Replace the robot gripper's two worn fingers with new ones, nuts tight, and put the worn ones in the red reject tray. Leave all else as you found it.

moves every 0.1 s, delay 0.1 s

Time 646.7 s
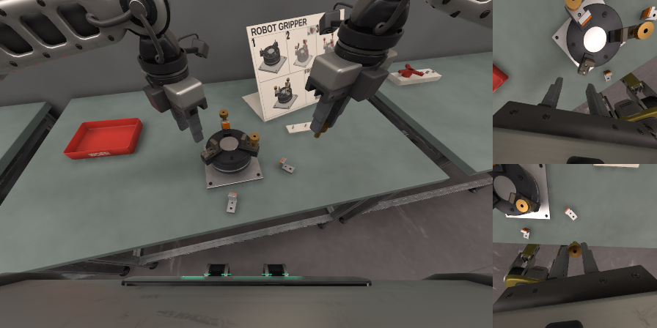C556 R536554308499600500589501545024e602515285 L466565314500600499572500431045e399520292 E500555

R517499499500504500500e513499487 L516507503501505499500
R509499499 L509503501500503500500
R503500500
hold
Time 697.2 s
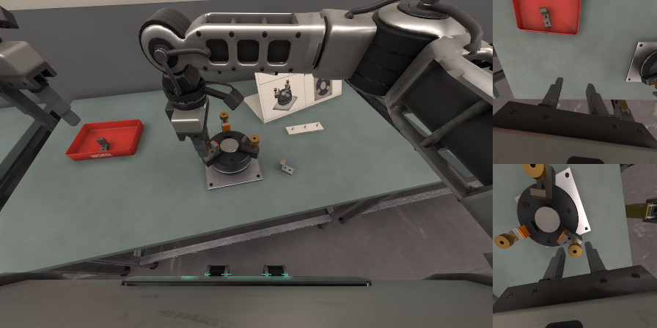C555 R473577317500600501516501401038e545522310 L407556316500600500600500499045e372524256 E500555

R500500500500475500500
R500500500500487500500
hold
hold
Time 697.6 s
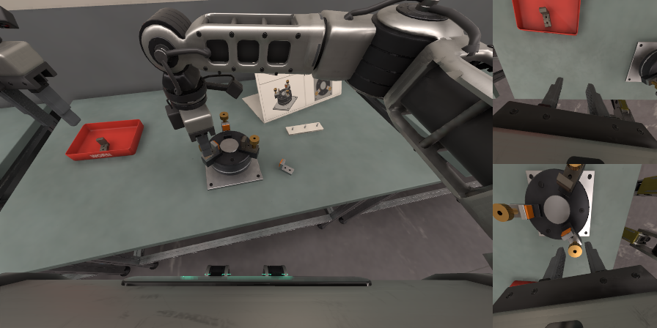C555 R474577317500600501543501410038e545522310 L407556316500600500600500499045e372524256 E500555

R499500500
hold
hold
hold
R500500500500500500496
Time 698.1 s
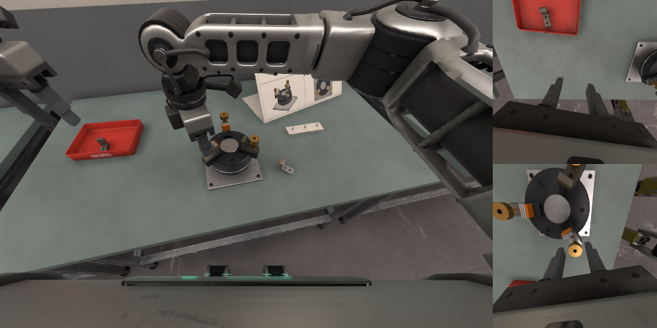C555 R473577317500600501543501410038e545522310 L407556316500600500600500499045e372524256 E500555

hold
R500500500500500500496
hold
R500500500500500500496
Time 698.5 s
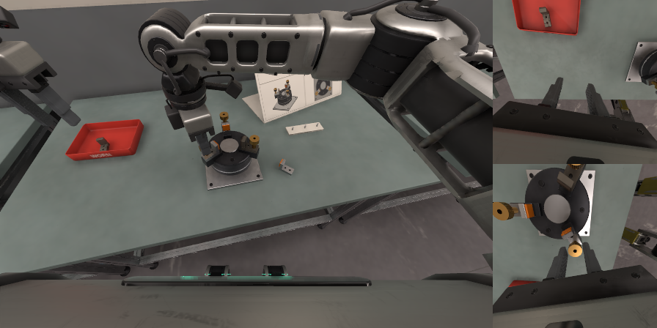C555 R473577317500600501543501410030e545522310 L407556316500600500600500499045e372524256 E500555

hold
R500500500500500500496
hold
R500500501500500500496
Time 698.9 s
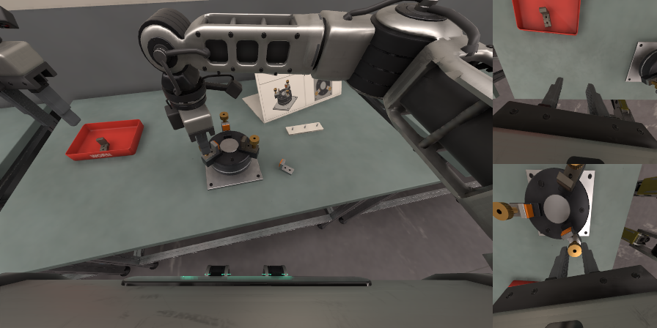C555 R473577317500600500544500410024e545523310 L407556316500600500600500499045e372524256 E500555

hold
R500500500500500500496
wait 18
R500500500500507500500
R500500500500523500500
R500500501500536500500
R500500501500540500500
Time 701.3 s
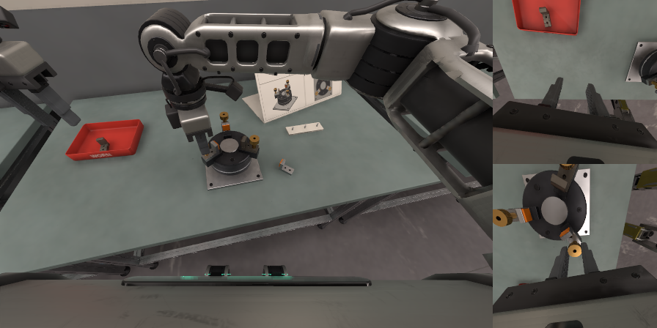C555 R473577317500600500530500404024e545522310 L407556316500600500600500499045e372524256 E500555

R500500501500540500500
R500500500500540500500
R500500500500540500500
R500500500500540500505
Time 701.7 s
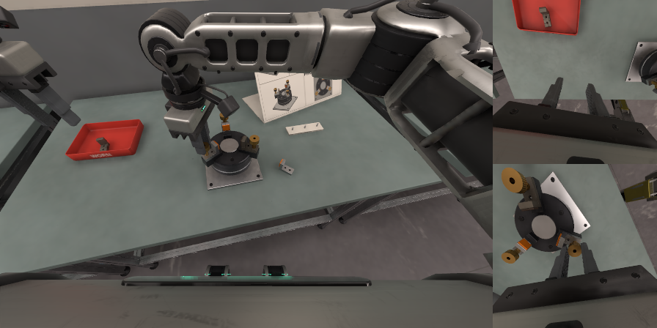C555 R473577317500600500464500407024e545522310 L407556316500600500600500499045e372524256 E500555

R500500500500540500500
R500500500500540500500
R500500500500540500500
R500500500500541500500
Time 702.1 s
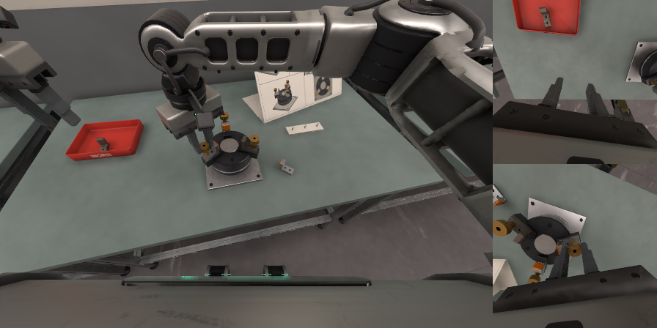C555 R473577317500600500422500437024e545521310 L407556316500600500600500499045e372524256 E500555

R500500500500541500500
R500500500500540500500
R500500500500540500500
R500500500500540500500
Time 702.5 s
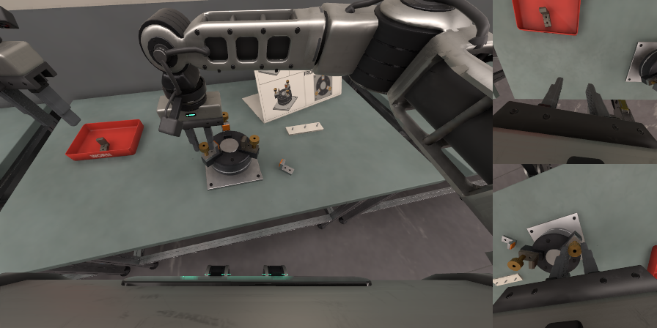C555 R473577318500600500400500492024e545520309 L407556316500600500600500499045e372524256 E500555

R500500500500540500500
R500500500500540500500
R500500500500540500500
R500500500500540500500
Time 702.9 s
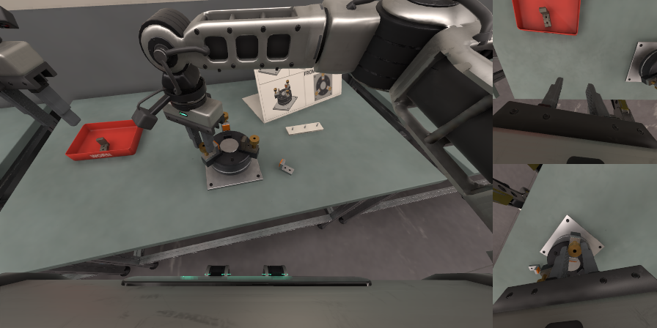C555 R473577318500600500417500556024e545519309 L407556316500600500600500499045e372524256 E500555

R500500500500540500500
R500500500500533500500
R500500500500518500500
hold
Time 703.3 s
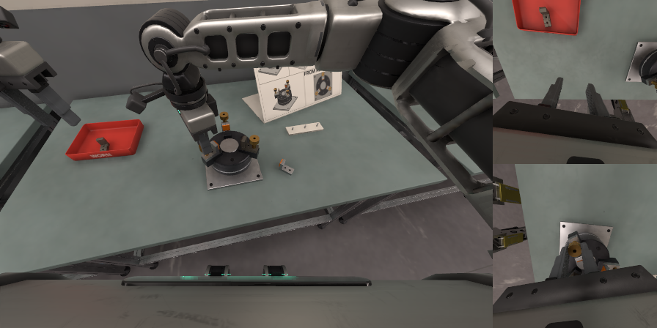C555 R473577318500600500452500588024e545518309 L407556316500600500600500499045e372524256 E500555

hold
R500500500500500500514
hold
hold
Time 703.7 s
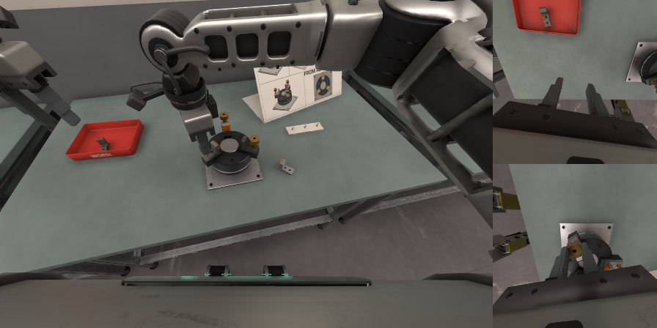C555 R473577318500600500457500590029e545518309 L407556316500600500600500499045e372524256 E500555

hold
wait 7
R500500500500494500500
R500500500500482500500
R500500500500473500500
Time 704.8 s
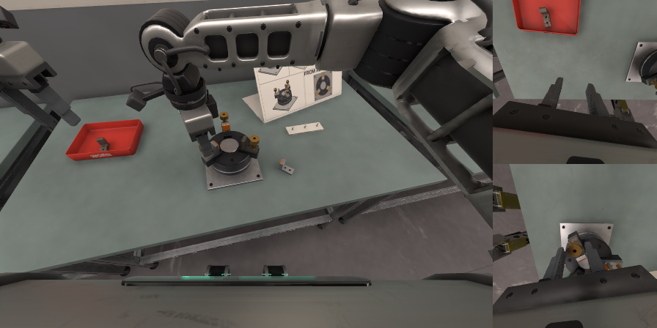C555 R473577318500600500451500587038e545518309 L407556316500600500600500499045e372524256 E500555

R500500500500469500500
R500500500500469500500
R499500500500469500500
R499500500500469500500
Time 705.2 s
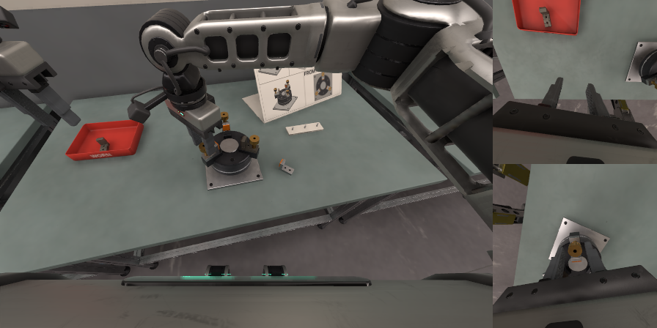C555 R473577317500600500421500561038e545519309 L407556316500600500600500499045e372524256 E500555

R500500500500469500500
R501500500500469500500
R500500500500469500500
R500500500500469500500
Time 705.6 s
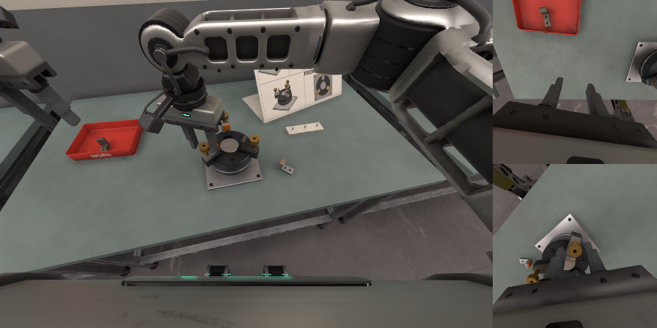C555 R473577317500600500402500520038e545520309 L407556316500600500600500499045e372524256 E500555

R500500500500469500500
R500500500500469500500
R500500500500469500500
R499500500500469500500
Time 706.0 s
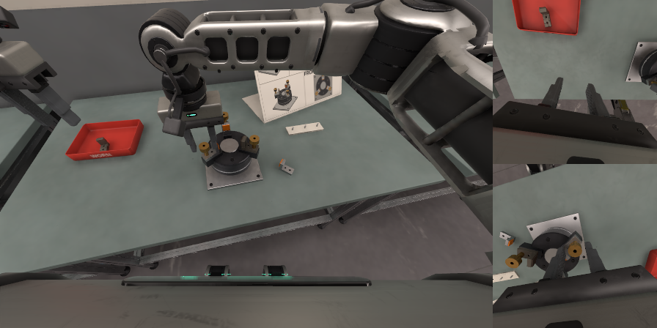C555 R473577317500600500405500468038e545521309 L407556316500600500600500499045e372524256 E500555

R499500500500468500500
R500500500500468500500
R500500500500469500500
R500500500500469500500
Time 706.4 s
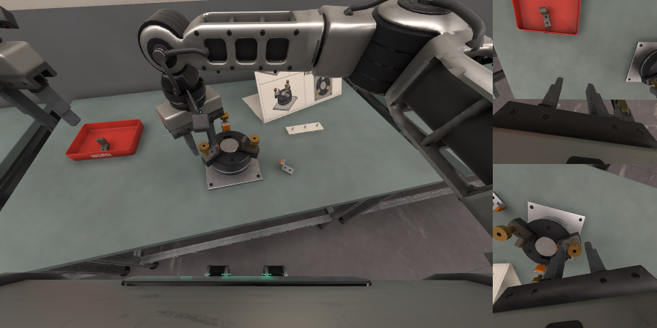C555 R473577317500600500426500432038e545521310 L407556316500600500600500499045e372524256 E500555

R500500500500469500500
R501500500500469500500
R501500500500469500500
R500500500500469500500
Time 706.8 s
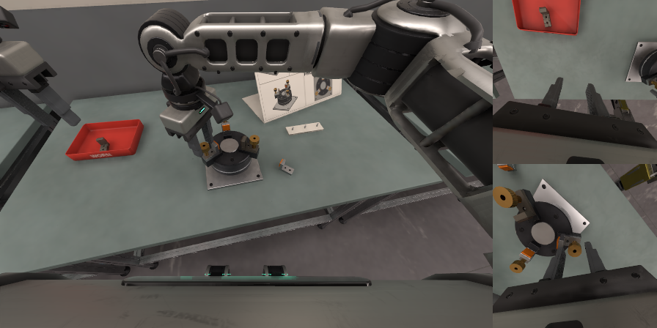C555 R473577317500600500464501407038e545522310 L407556316500600500600500499045e372524256 E500555

R500500500500469500500
R500500500500469500500
R500500500500469500500
R500500500500469500500
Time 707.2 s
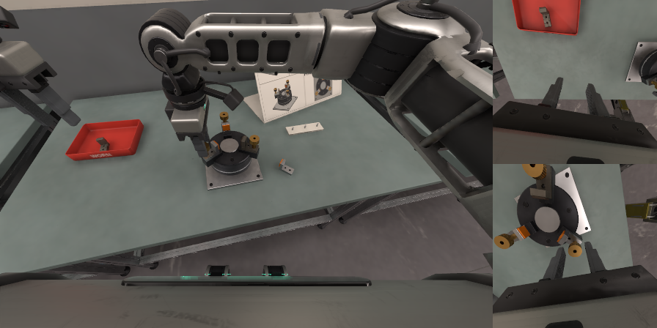C555 R473577317500600501510501400038e545522310 L407556316500600500600500499045e372524256 E500555

R500500499500475500500
R500500500500487500500
R500500500
hold
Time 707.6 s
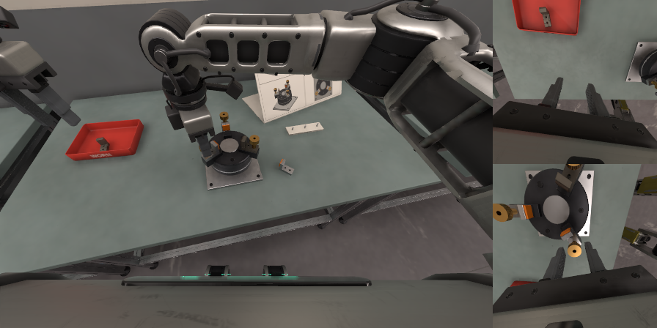C555 R473577317500600501543501410038e545522310 L407556315500600500600500499045e372524256 E500555

hold
hold
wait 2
R499500500500500500496
hold
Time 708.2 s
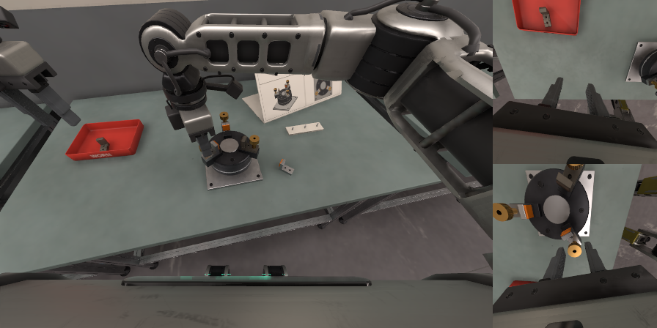C555 R473577317500600501543501410036e545522310 L407556316500600500600500499045e372524256 E500555

R500500500500500500496
hold
R500500500500500500496
hold
